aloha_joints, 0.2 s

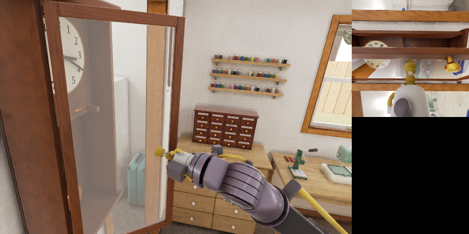R joints -77 130 226 238 -66 -64 -60, 391 775 1578, 93 37 0, 9 -23 -97, 40. Torso joints 470. Camera 16 995 1818, 77 -54 -34, -56 -83 6
[-1.345, 2.271, 0.226, 0.238, -1.152, -1.124, -1.046, 1.00, 0.470]

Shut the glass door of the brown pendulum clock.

[-1.269, 2.275, 0.224, 0.236, -0.990, -1.000, -1.128, 1.00, 0.470]
